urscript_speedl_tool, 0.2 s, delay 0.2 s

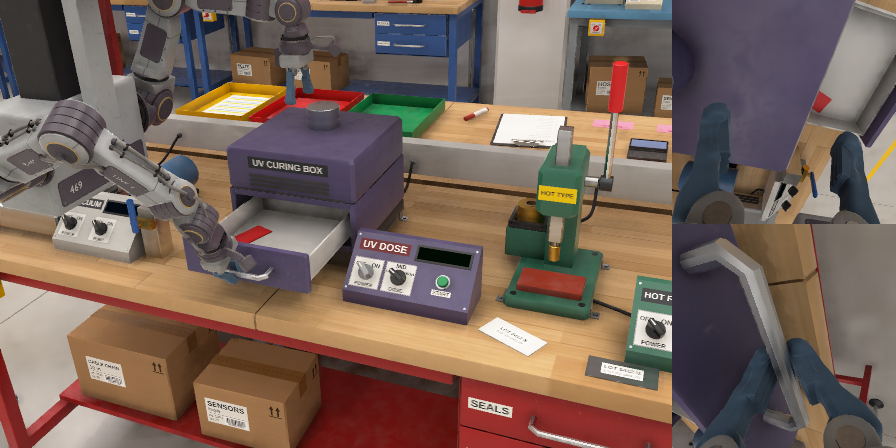R -246 730 1254, 20 88 43, -35 47 -81, 4. L -103 444 1524, 0 100 0, -41 0 -91, 72. Base. Camera 838, -2 45 89, 100 5 0

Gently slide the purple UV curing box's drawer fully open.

speedl(in_tool([-0.001, 0.031, -0.017, 0.00, 0.00, 0.00]), a=5) # right
rq_move(255) # right
speedl(in_tool([0.000, 0.000, 0.000, 0.00, 0.00, 0.00]), a=5) # left
rq_move(0) # left
set_base([0.000, 0.000, 0.00])
